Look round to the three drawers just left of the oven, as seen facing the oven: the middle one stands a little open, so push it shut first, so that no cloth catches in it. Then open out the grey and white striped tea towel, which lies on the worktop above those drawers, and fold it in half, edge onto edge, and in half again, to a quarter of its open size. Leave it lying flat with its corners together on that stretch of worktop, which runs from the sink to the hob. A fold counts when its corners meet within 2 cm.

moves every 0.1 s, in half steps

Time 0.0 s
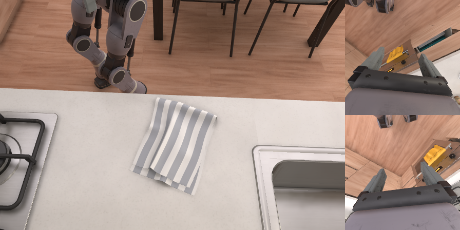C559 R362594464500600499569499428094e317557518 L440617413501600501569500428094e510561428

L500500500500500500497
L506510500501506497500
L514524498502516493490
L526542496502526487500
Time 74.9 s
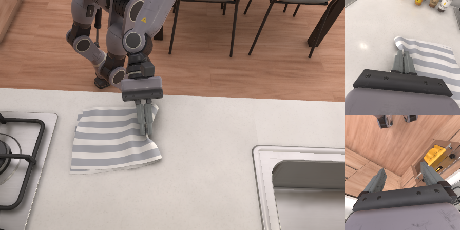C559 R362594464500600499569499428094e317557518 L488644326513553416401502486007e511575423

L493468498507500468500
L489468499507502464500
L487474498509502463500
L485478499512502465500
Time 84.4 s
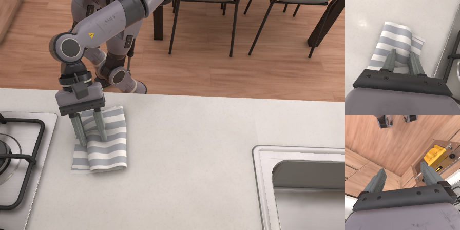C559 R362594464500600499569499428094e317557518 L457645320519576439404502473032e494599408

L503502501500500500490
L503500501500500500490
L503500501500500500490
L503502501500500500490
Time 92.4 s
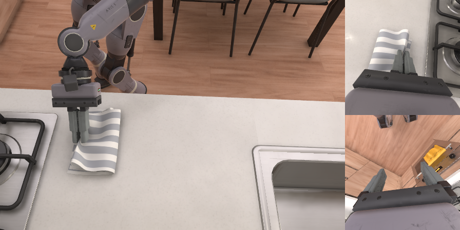C559 R362594464500600499569499428094e317557518 L450642319502569428400500497014e497586409

L496498499
L496498501
L492494507
L487488513
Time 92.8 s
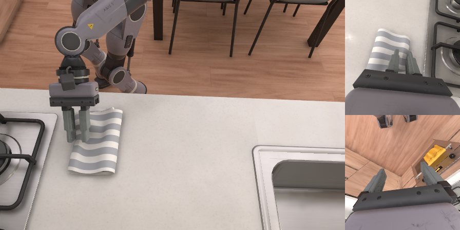C559 R362594464500600499569499428094e317557518 L449641319503569428400500497022e496586409

L485470526
L488448540500500500515
L502432552494500500500
L518428557487500500540
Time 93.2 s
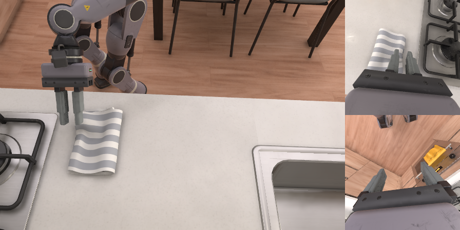C559 R362594464500600499569499428094e317557518 L447631327502568427400500497022e501587413

L542438560479502500540
L557452559472502498540
L555466552472502498540
L540476538479500499500
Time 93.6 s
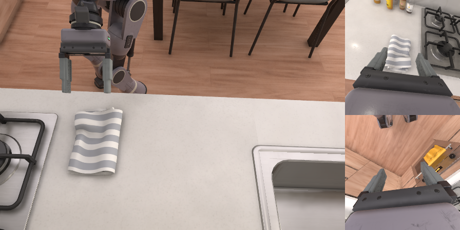C559 R362594464500600499569499428094e317557518 L456620340501554416400500498093e515596427

L521488519489500499500
hold
hold
hold
hold
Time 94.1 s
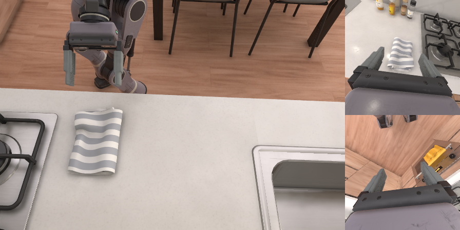C559 R362594464500600499569499428094e317557518 L459618342501550413400500498094e517597430

L500504494502508499495e502512506
L498508488503516497485e505510509
L498514482503524497500e506506511
L496518476506530498483
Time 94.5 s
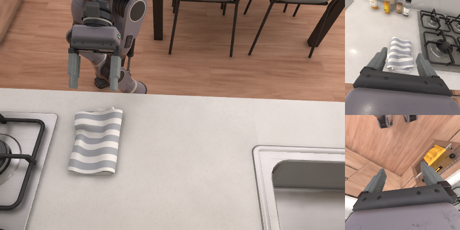C559 R362594464500600499569499428094e317557518 L459620340493552415400502509079e518599432

L496516474506534498500
L496516474505536496489
L496516476505536496500
L497514478506532498500
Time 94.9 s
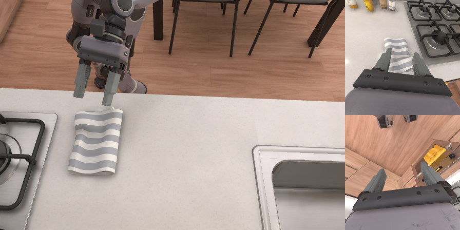C559 R362594464500600499569499428094e317557518 L458624334473556422406503534058e519597432

L498508486504520499500
Le501478497
L500500500e504468501
Le501468497
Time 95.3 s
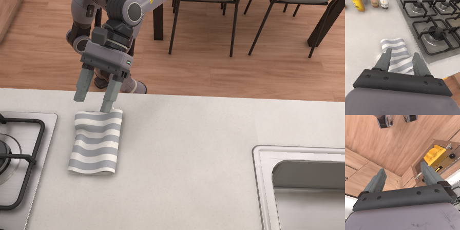C559 R362594464500600499569499428094e317557518 L458625332467557425409502542058e519593432

Le501472497
Le501474497
Re500500500 Le499472498
L498500501e497472499
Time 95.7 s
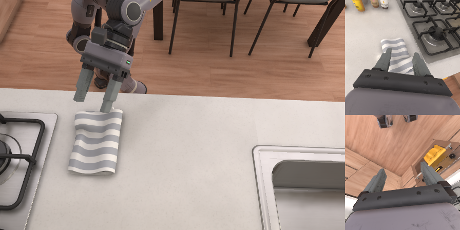C559 R362594464500600499569499428094e317557518 L458625332467557425409502542058e518587431

Le497474499
Le497476499
Le498474501
Le495472497
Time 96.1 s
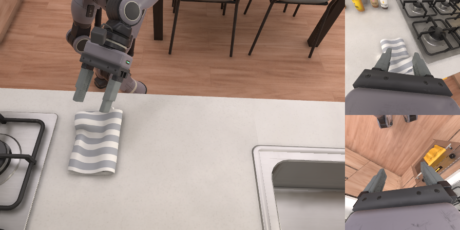C559 R362594464500600499569499428094e317557518 L458625332467557425409502542058e518581431

L500500500500502500500e496470499
Le492470496
Le493470498
Le491468497
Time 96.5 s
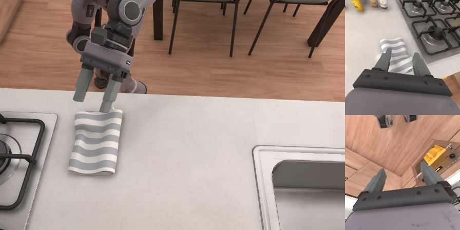C559 R362594464500600499569499428094e317557518 L458625332466557425410502543058e516575430

Le487468494
Le488470495
L498500501e488470495
Le486468494
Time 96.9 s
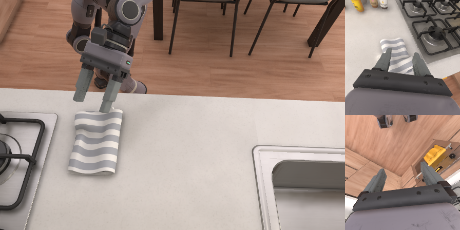C559 R362594464500600499569499428094e317557518 L458625332466557425409502542058e514568429

Le484468495
L500500500e484472495
Le484472495
Le484474495
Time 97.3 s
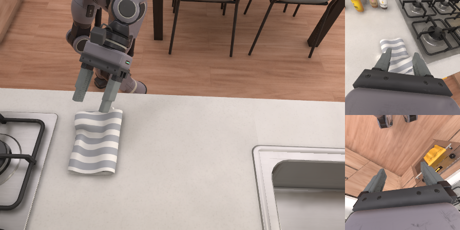C559 R362594464500600499569499428094e317557518 L458625332466557425409502542058e511562428

L500500500e486478496
L500500500500500500490e486480496
L499506492502510499500e468468485
L499514484503524497480e440454469
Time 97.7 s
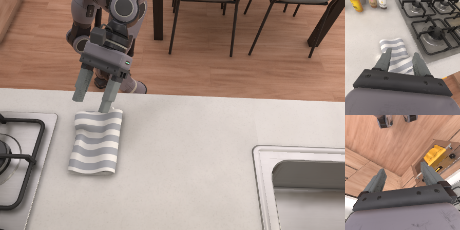C559 R362594464500600499569499428094e317557518 L458625332465558426411502545058e506557426

L495516477505534496500e423458456
L493516477506536498470e426478453
L496518480508536498500
L498518480505536496490
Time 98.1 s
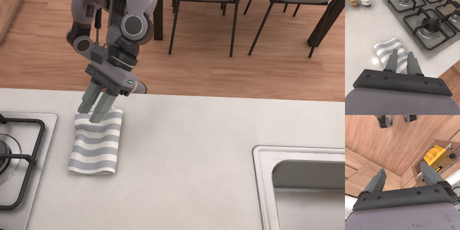C559 R362594464500600499569499428094e317557518 L457629327449561440424502565028e491552417

L497518478505536496500
L498520480508534498491
L500522481508534498500
L500526481505534496500
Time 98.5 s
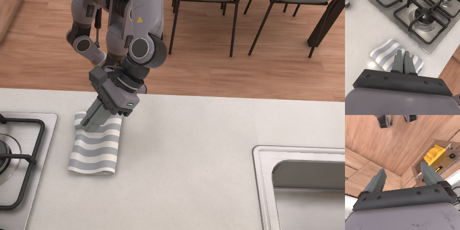C559 R362594464500600499569499428094e317557518 L456633322437565458444500583008e485562408

L502534487503528497500
L502540493504520499500
L500540500502510499500
L497536503500504500503
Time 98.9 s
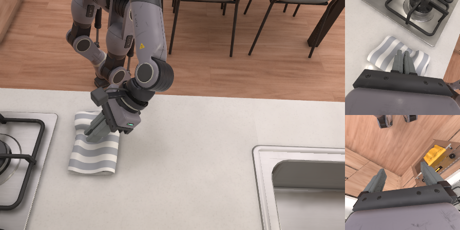C559 R362594464500600499569499428094e317557518 L456640320432567470458498591008e481576402

L497528505500500500503
L499522504500498500503
L501514502500500500496
hold
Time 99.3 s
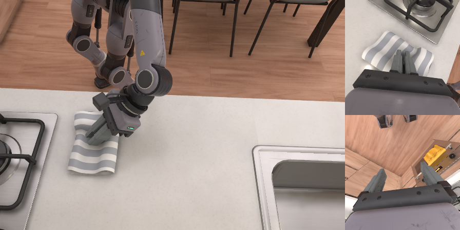C559 R362594464500600499569499428094e317557518 L456645321432567470458498591011e481578402

hold
hold
hold
hold
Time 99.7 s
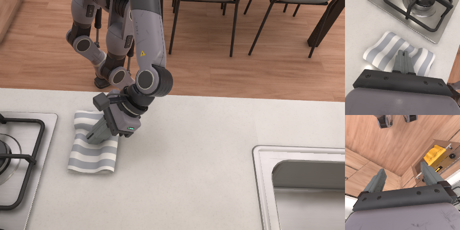C559 R362594464500600499569499428094e317557518 L456645321432566470458498591003e481579402

L499504504499500498507
L496506508499500498522
L495504512502500499500
L494504514502500499537
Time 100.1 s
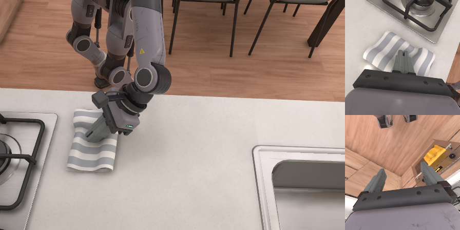C559 R362594464500600499569499428094e317557518 L455645322432567470458498591008e482577403

L493506517
L495506518501500497532
L495506516
L493506517502500499515
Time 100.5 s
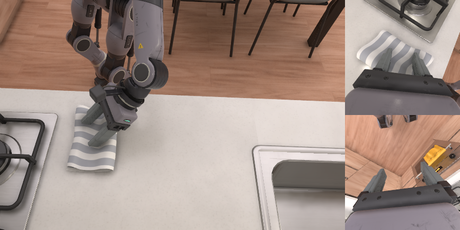C559 R362594464500600499569499428094e317557518 L453645326432567470458499591068e484572404

L493506517
L495506516502500499515
L493506517
L494506519501500497508
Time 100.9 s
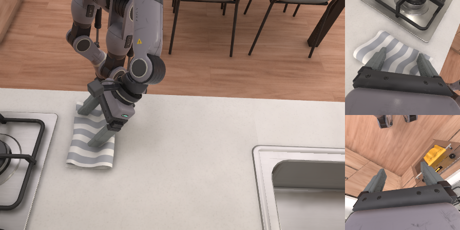C559 R362594464500600499569499428094e317557518 L452645329432566469458498591091e486569406

L495506516
L497506511
L498506507
L498506507
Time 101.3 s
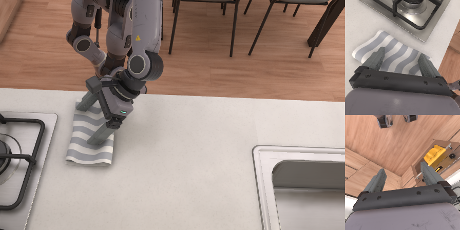C559 R362594464500600499569499428094e317557518 L451645331432567469458498591091e487567407

L499506509
L499502509
L502492508
L504478507500500500500
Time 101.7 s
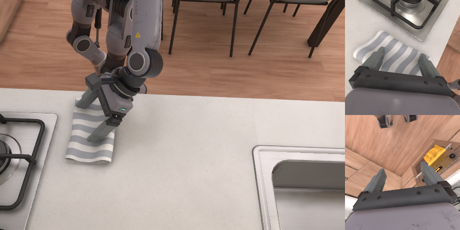C559 R362594464500600499569499428094e317557518 L451643332432567470458498591092e487566408

L506456511498494501500
L506440513496486501500e505438530
L509444514495472504500e511432541
L509456514493458504500
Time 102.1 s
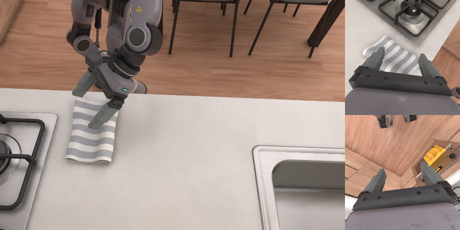C559 R362594464500600499569499428094e317557518 L453632335437565457444500583092e489554414

L509468514491450505500
L509472514491450505500
L508480512493458504500
L509486508495468504500
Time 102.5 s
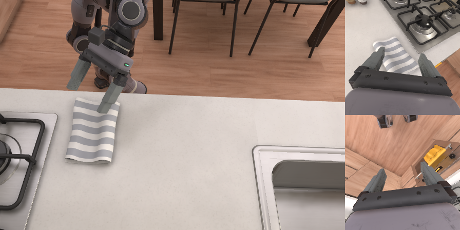C559 R362594464500600499569499428094e317557518 L454627338453560435420502560092e501550425

L509488508496472501500
L507488510496470501500
L506484513495466504500
L506482511493462504500
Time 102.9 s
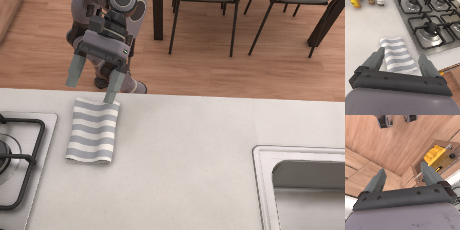C559 R362594464500600499569499428094e317557518 L456624341468557424408502540092e514562432

L508478512491456505500
L511474515491452505500
L511476515491454505500
L510480511492464502500
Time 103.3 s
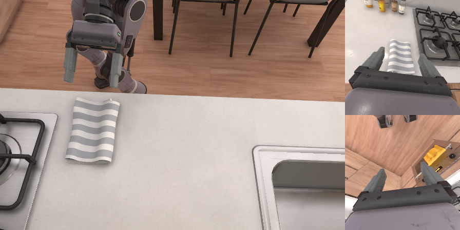C559 R362594464500600499569499428094e317557518 L457620344492551414400500509092e517570432

L507488508496478501500
L503496503498490501500
hold
hold
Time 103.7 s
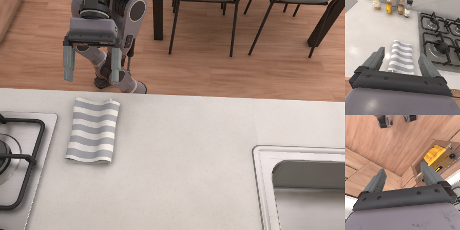C559 R362594464500600499569499428094e317557518 L458618344498550413400500502092e516571431

hold
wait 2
Le494482500
Le489468499
Le487464498
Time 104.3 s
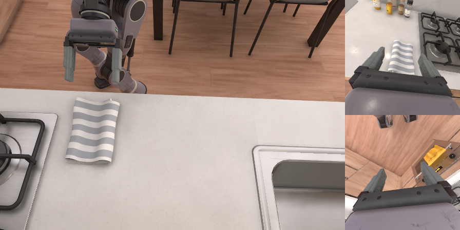C559 R362594464500600499569499428094e317557518 L458619344499550413400500502092e515568431

Le485462499
Le483460499
L498500501e480462498
Le476458497
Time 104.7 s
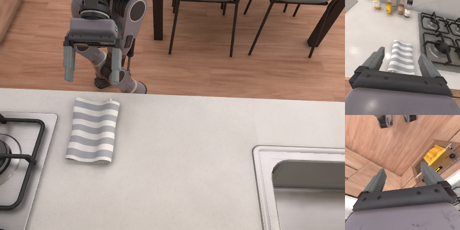C559 R362594464500600499569499428094e317557518 L458619344499550413400500502092e511560430

Le474456498
Le472456498
Le468458498
L498500501e466458498
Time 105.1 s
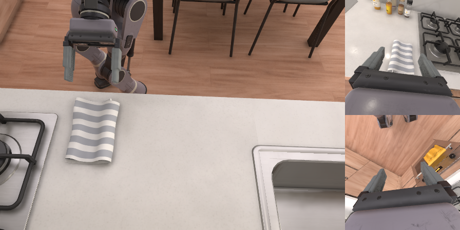C559 R362594464500600499569499428094e317557518 L458619344499550413400500502092e505551430

Le463460497
L493500504e467466496
L485500513498496501500e477484493
L472500524496492499500
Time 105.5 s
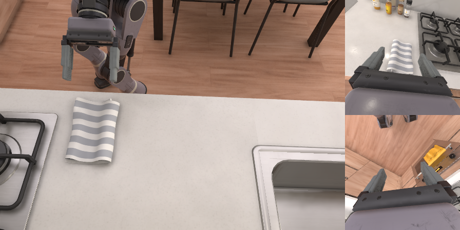C559 R362594464500600499569499428094e317557518 L457618346500549413400500500092e498544429

L457502537494488500500
L448502546491484499500
L445502551491482499500
L445502551491482499500
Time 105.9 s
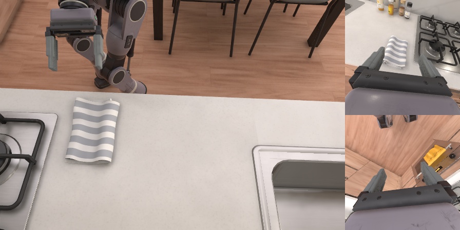C559 R362594464500600499569499428094e317557518 L446619355510544411401501490092e494549421

L447500551491484499500
L447500551491484499500
L445498549489482499500
L446500547492484501500
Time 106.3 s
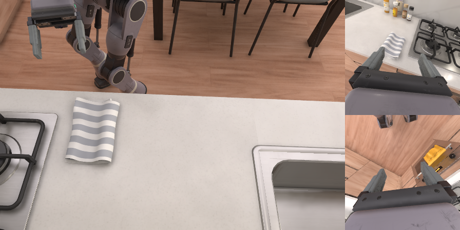C559 R362594464500600499569499428094e317557518 L435618366522537410403501477092e480553410

L455502538494488500500
L473502526496492499500
L487500513
hold
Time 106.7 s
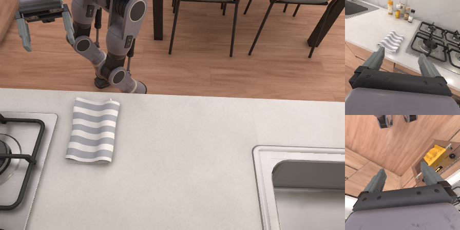C559 R362594464500600499569499428094e317557518 L429618372528534410404500471092e466553407

hold
hold
hold
hold
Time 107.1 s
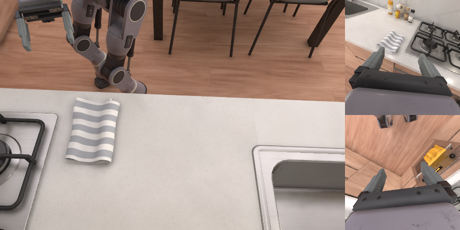C559 R362594464500600499569499428094e317557518 L429618372528534410404500471092e466552407

hold
hold
hold
hold
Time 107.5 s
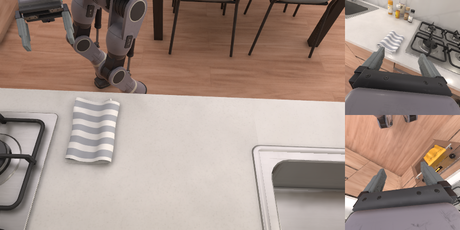C559 R362594464500600499569499428094e317557518 L429618372528534410404500471092e466552407

done
